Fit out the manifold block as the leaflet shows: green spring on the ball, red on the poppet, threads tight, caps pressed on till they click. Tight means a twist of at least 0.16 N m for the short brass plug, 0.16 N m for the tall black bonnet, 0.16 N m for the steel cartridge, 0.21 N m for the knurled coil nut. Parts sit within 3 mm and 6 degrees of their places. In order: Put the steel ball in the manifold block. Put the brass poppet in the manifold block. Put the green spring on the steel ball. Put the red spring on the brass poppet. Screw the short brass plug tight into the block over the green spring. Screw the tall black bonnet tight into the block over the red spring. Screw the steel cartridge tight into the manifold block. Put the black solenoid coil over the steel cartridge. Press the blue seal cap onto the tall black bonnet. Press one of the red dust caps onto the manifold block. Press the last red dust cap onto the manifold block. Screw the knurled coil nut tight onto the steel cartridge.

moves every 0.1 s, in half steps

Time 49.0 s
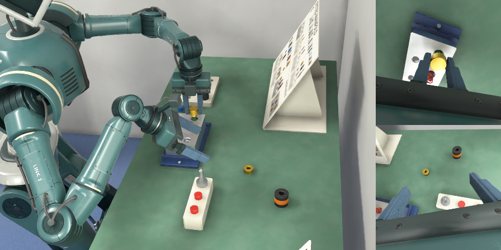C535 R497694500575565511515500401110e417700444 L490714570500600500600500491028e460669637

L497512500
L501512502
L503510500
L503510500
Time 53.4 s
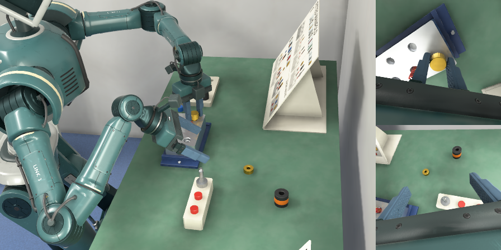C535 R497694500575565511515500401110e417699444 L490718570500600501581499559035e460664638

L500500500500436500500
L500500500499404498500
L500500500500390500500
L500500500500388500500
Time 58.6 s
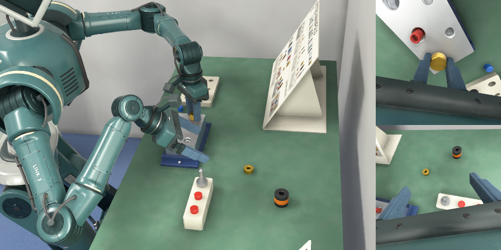C535 R497694500575565511515500401110e417700444 L490718570500600500460500592028e460665638

L501502502500610500500
L501502502500610500500
L501502502500610500500
L501502502498610501500
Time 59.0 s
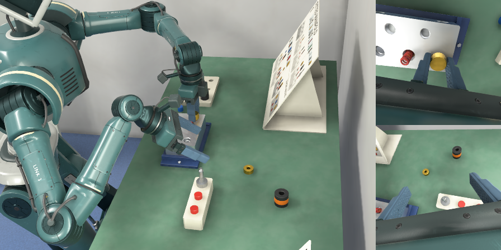C535 R497694500575565511514500401110e417700444 L490718570501600500539500592028e460664638

L501502502498610501500
L500502500500602500500
L500500500500564500500
L500500500500524500500
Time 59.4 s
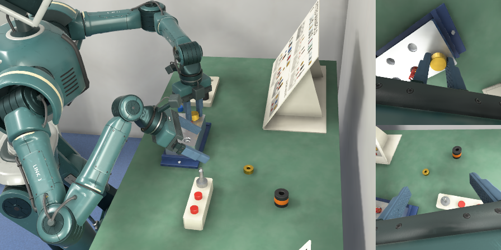C535 R497694500575565511515500401110e417700444 L490718570500600500584500555028e460664638

hold
hold
L500500500500488500515
L500500500500470500507
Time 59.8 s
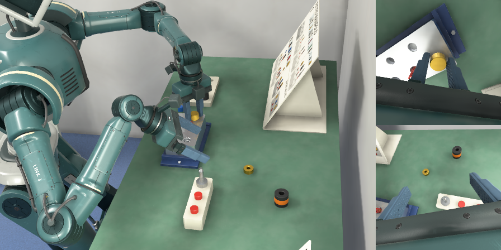C535 R497694500575565511514500401110e417700444 L490718570500600500580500559037e460664638

L500500500500436500500
L500500500500406500500
L500500500500390500500
L500500500500388500500
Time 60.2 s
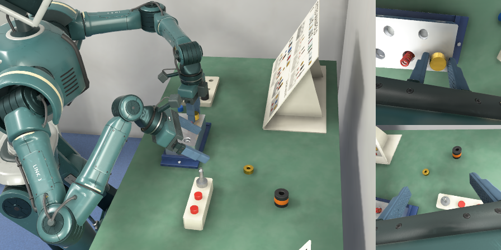C535 R497694500575565511514500401110e417699444 L490718570500600500524500597035e460665638

L500500500502388499500
L500500500502390499500
L499500498500388500500
L500500500500388500500
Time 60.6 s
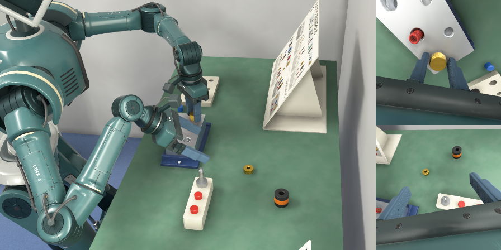C535 R497694500575565511514500401110e417699444 L490718570500600500444500583035e460665638

L500500500500388500500
L500500500500388500500
L500500500500388500500
L500500500502388499500
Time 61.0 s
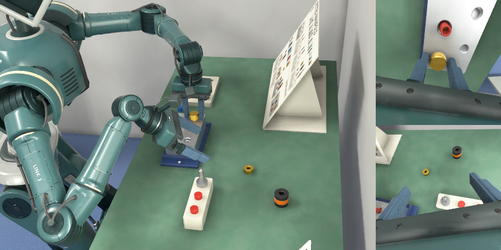C535 R497694500575565511514500401110e417700444 L490718570500600500401500514035e460666638

L500500500502388499500
L500500500500388500500
L500500500500388500500
L500500500502386499500
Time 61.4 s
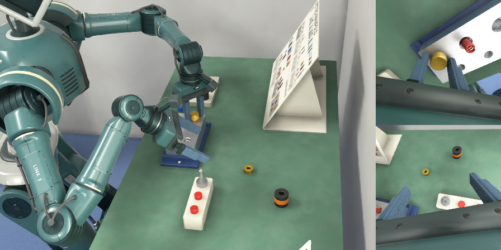C535 R497694500575565511514500401110e417700444 L490718570500600500423500436035e460667638

L500500500502388499500
L500500500500388500500
L500500500500388500500
L500500500502388499500
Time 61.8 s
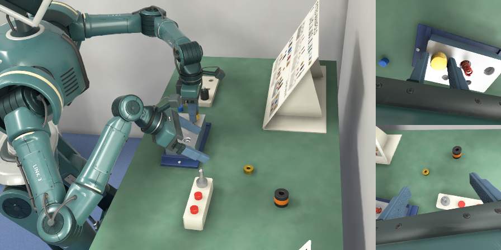C535 R497694500575565511514500401110e417700444 L490718570500600500496500400035e459668638

L500500500502388499500
L500500500500386500500
L500500500500386500500
L500500500502388499500
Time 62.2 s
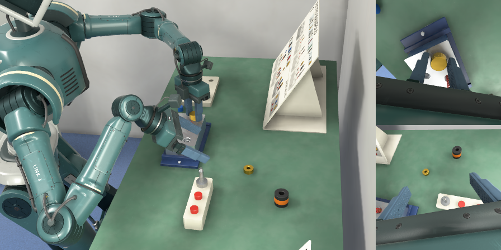C535 R497694500575565511515500401110e417700444 L490718570500600500571500430035e459670638

L500500500502388499500
L500500500500392500500
L499500498500410500500
L500500500500434500481
